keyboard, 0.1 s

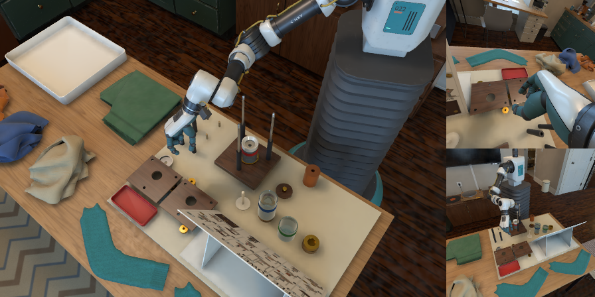R -154 984 670, 13 96 -25, -96 6 -26, 17, tips 15 25 124, 15 69 125, 6 43 74, -10 40 66, -21 39 59. Base. Camera 1199, -3 83 56, 100 3 0

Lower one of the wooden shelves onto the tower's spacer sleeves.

> a4 f2 w1 x1 B 0 -13 1.0
